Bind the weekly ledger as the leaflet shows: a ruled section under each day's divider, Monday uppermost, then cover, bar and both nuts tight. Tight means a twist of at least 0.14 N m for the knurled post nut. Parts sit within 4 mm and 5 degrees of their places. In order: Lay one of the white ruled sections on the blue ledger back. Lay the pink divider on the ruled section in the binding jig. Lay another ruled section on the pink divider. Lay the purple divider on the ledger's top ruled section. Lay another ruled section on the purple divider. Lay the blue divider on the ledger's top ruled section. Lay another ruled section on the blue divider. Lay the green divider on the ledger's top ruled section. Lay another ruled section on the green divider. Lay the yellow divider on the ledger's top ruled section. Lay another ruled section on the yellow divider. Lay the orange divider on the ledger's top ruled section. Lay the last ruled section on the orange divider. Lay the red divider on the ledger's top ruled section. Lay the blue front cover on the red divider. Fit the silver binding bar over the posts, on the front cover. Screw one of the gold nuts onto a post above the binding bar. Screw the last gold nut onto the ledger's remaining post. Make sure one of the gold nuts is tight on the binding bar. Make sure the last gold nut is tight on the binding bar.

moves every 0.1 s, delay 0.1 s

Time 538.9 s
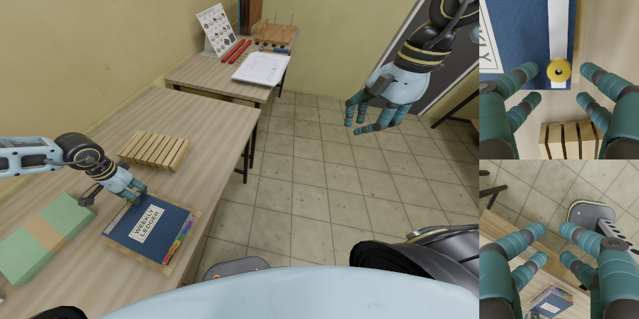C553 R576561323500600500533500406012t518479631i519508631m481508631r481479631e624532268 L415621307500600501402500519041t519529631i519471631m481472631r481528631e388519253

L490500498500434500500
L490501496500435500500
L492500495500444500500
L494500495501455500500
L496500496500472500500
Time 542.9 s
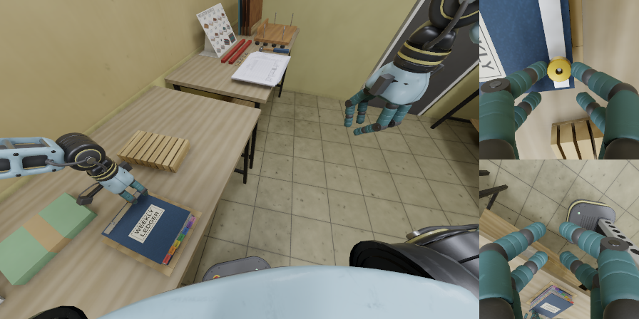C553 R576561323500600500533500406012t518479631i519508631m481508631r481479631e624532268 L416622307500600501418500558020t519518631i519481633m481472631r481528631e387521253

L505500494500538500500t499497499
L505500494500538500500t499495499
L504500494500539500500t500492498
L503499494500539500500t500490498
L503499493500539500500t501488497
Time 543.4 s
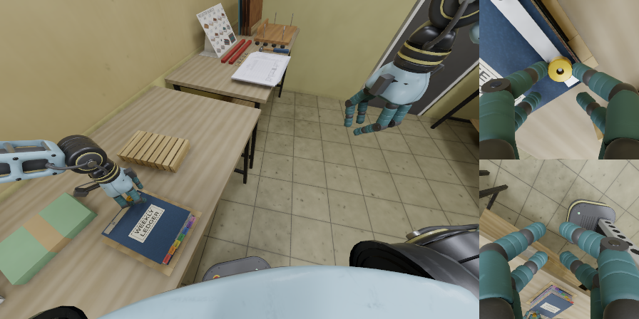C553 R576561323500600500533500406012t518479631i519508631m481508631r481479631e624532268 L418622305500600500459500591021t518519632i519482633m481472631r481528631e386522252

L502499493500538500500
L502500492500538500500e495507493
L501500492500538500500
L500500491500539500500
L499499492500539500500
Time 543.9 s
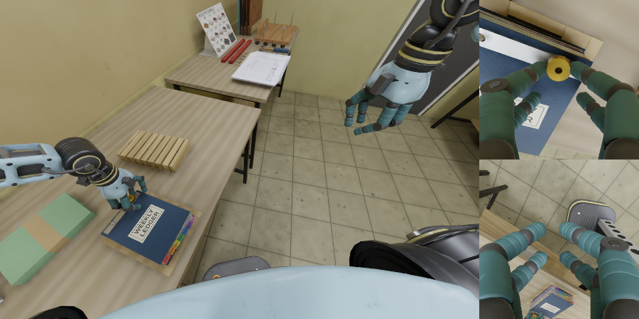C553 R576561323500600500533500406012t518479631i519508631m481508631r481479631e624532268 L418621303500600500511500599020t519517632i519481633m481472631r481528631e384524249

L498499492500539500500
L498499492500538500500
L497500492500538500500
L497500493500538500500
L496500493500538500500
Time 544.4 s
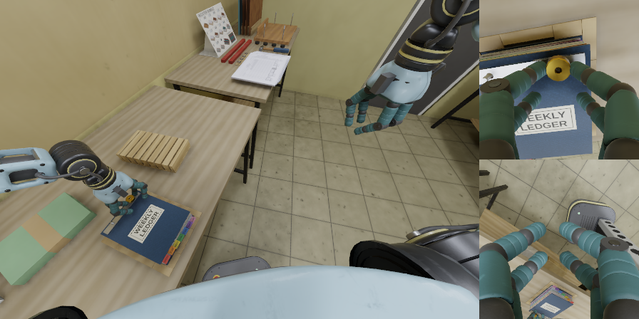C553 R576561323500600500533500406012t518479631i519508631m481508631r481479631e624532268 L417621301501600500560500580020t519517632i519481633m481472631r481528631e383525246

L496500493500538501500
L495500494500539501500
L495500495500539501500
L494499496500538500500
L495499496500532500500
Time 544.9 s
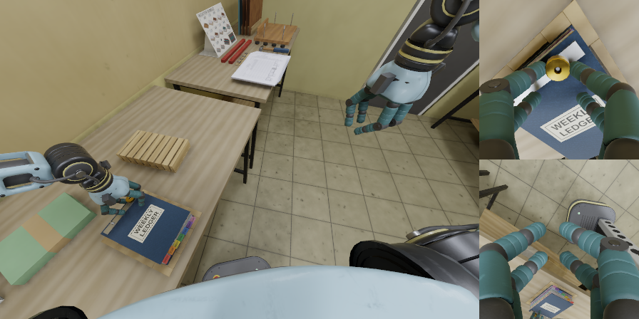C553 R576561323500600500533500406012t518479631i519508631m481508631r481479631e624532268 L415621300500600500592500538020t519516632i519480633m481472631r481528631e381527243

L495499497500526500500
L497500498500516500500
hold
hold
hold
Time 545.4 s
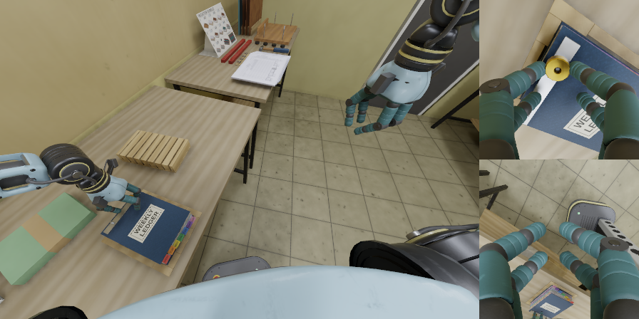C553 R576561323500600500533500406012t518479631i519508631m481508631r481479631e624532268 L414621300500600500599500516020t520517632i519480633m481472631r481528631e381527242

hold
L499499499500502500500
L499499498500504500500
L498499498500508500500
L497499498500510500500
L497499498500512500500
L497499498500512500500
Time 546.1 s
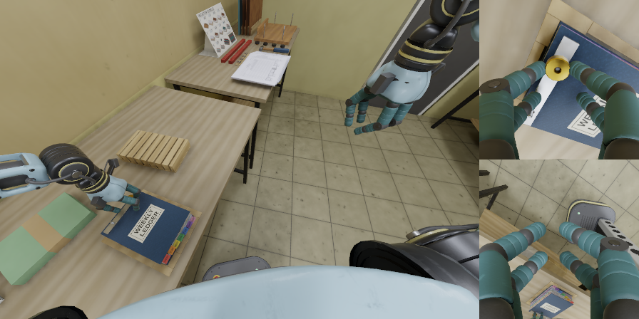C553 R576561323500600500533500406012t518479631i519508631m481508631r481479631e624532268 L414621299500600500600500508021t520517632i519480633m481472631r481528631e380528242

L498500498500511500500
L498500498500509500500
Lt498500499
Lt497500499
L499499499t497499498
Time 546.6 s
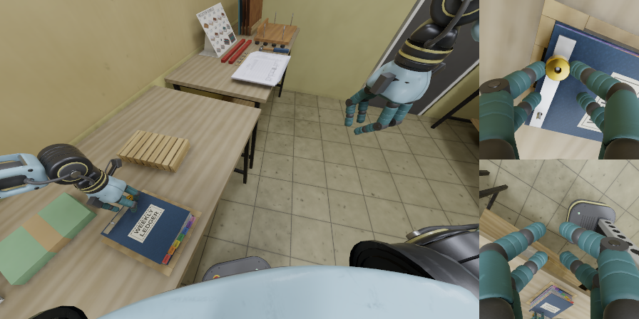C553 R576561323500600500533500406012t518479631i519508631m481508631r481479631e624532268 L413621299500600499600500496022t519518632i519480633m481472631r481528631e380528241

Lt498497497
Lt499495497
Lt501492498
L501499500501502500500
L500499500501506500500
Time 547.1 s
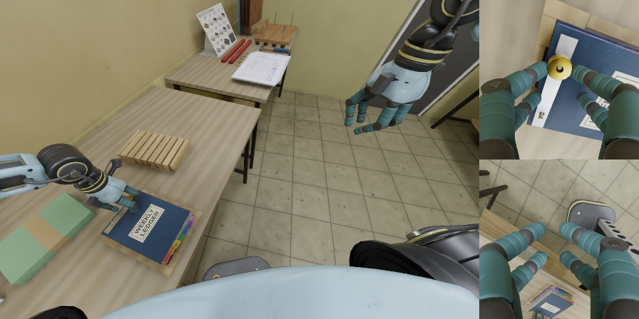C553 R576561323500600500533500406012t518479631i519508631m481508631r481479631e624532268 L413621299500600499600500495021t517518630i519482633m481472631r481528631e380528241

L499499500501512500500t502498501
L498499500500518500500t503498501
L497499501500522500500t504496501
L497499501500524500500t503494500
L497500502500525500500t501493498
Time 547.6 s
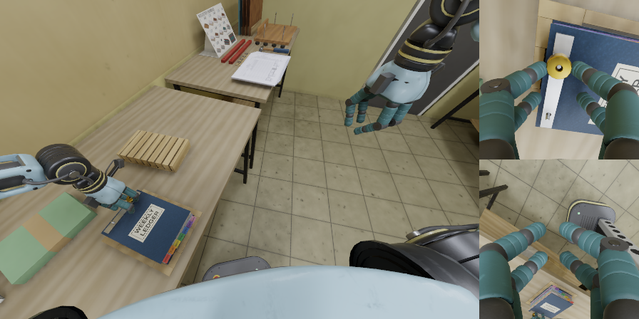C553 R576561323500600500533500406012t518479631i519508631m481508631r481479631e624532269 L413621300500600500597500476021t521518633i519481633m481472631r481528631e380529241

L497500502500525500500t498492496
L497500502500525500500
L497500502500525500500
L497500502501526500500
L497499501501526500500t498499500
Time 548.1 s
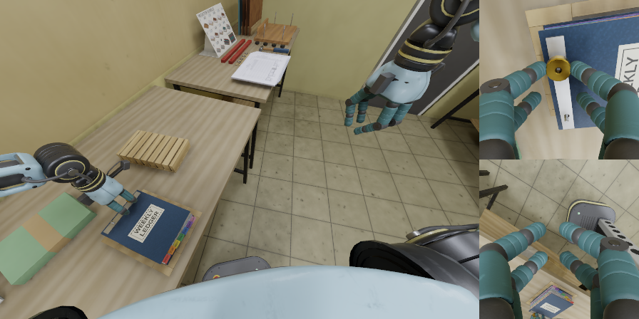C553 R576561323500600500533500406012t518479631i519508631m481508631r481479631e624532268 L411621300500600500584500445021t520517631i519481633m481472631r481528631e380529241

L496500500500526500500t497498500e498504499
L496500500500525500500t496498499
L497500501500525500500t497495498
L498500502500525500500t499494498
L498499502500525500500t502493497
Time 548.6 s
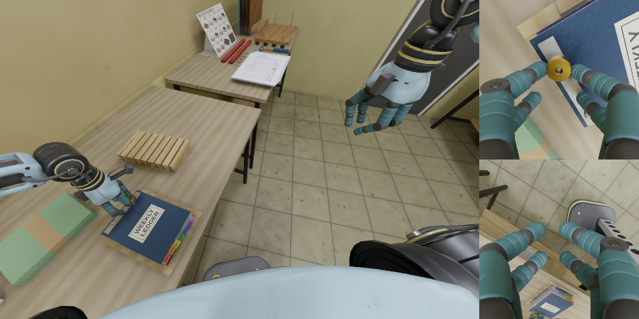C553 R576561323500600500533500406012t518479631i519508631m481508631r481479631e624532268 L411622301500600500560500420021t516518631i519481633m481472631r481528631e380530241

L499499502500525500500
L499499503500525500500
L500499503500525500500
L501499503500525500500
L500499503500525500500
